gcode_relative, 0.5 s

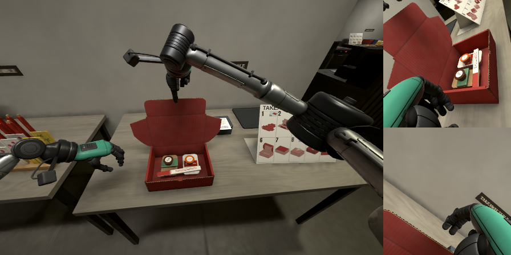R 579 11 1154, 24 0 -97, 97 1 24, 50, tips 15 16 125, 23 81 126, 6 81 126, -10 40 67, -21 39 59. L 438 245 943, 10 -14 -99, -56 81 -17, 21, tips 15 -29 124, 21 -65 125, 4 -65 125, -13 -65 121, -27 -67 109. Base. Head -5 35. Camera 119 -7 1366, 77 -7 -63, -9 -100 1

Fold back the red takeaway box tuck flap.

T1 G91 G1 X16.4 Y0.8 Z-37.9 A-0.1 B1.4 C-0.1 S39.6
T1 M100 (thumb) 0.0 -0.3 0.0
T1 M100 (index) 0.0 -0.9 0.0
T1 M100 (middle) 0.0 -3.5 0.0
